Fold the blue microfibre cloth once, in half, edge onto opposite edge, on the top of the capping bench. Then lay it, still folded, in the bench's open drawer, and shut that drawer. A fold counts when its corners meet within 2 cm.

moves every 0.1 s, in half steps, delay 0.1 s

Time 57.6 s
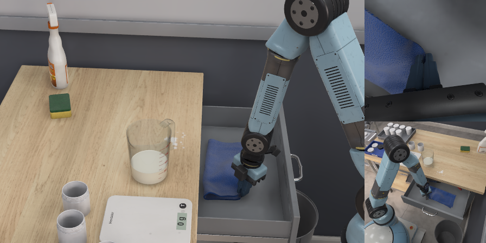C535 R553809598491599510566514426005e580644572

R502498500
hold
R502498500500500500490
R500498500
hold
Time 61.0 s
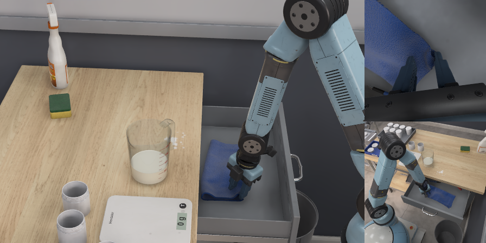C535 R549807595488598513566518427034e579642566

hold
R509490490
R517480481498502500500
R519462482493508496500
R514446491488516491500
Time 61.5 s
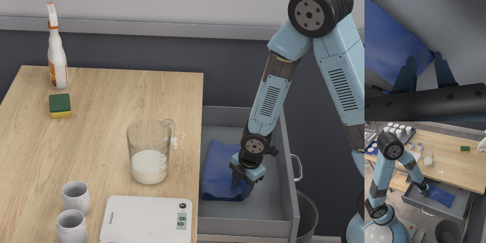C535 R551803592490599512565515425034e584639565

R514424503484530488500e587466498
R517412514480542487500e584466485
R525418535483550492500
R533434553491556496500
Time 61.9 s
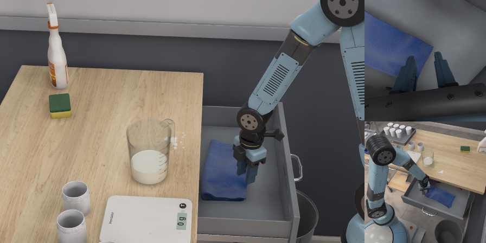C535 R555787596499600502542502409034e601632562

R539448563496558499500
R540454565498560500500
R544460568500560502500
R546466568500558502466
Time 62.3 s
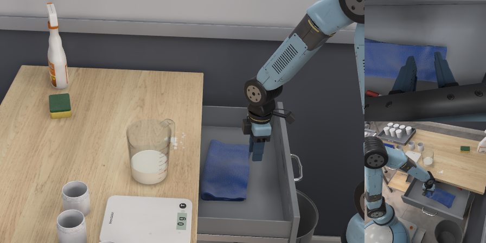C535 R563778609499600500501500400034e608630560

R551474570497558503500
R555482571497558505500
R561490572496558507500
R563494572496556509500
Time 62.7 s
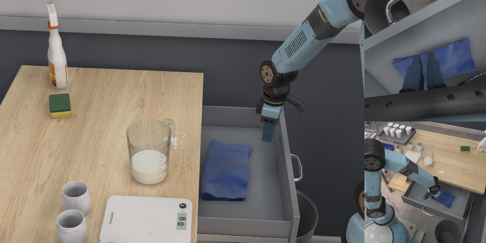C535 R574774623495600498460497408003e612630562

R565498573496556509500
R565498573498558510500
R563500572498558510500
R562498570496554509500
